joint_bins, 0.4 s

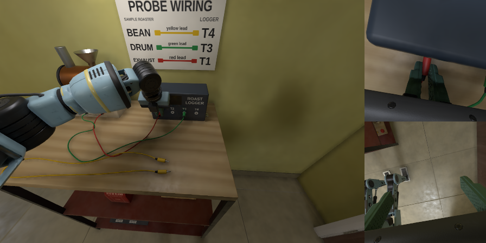R joints 71 126 -19 129 127 -91 21, 277 -439 191, 0 0 -100, 0 -100 0, 110. L joints 122 27 -83 83 71 -85 57, 660 141 60, 37 1 -93, 2 -100 0, 12. Torso joints 331. Base. Head 4 40. Camera 223 6 390, 76 6 -65, 7 -100 0

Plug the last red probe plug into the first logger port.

128 128 128 128 128 128 128 255 128 128 128 128 128 128 128 75 128 128 128 128 128 128
